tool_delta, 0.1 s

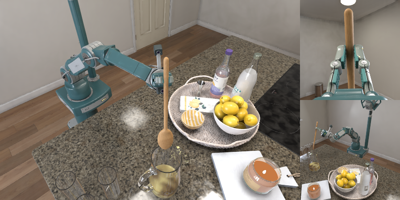R 37 302 384, 6 -61 -79, -100 0 -8, 11. Base. Camera 776, -1 70 72, 100 1 0

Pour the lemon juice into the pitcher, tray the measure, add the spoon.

R500501501500500500489 B500500500
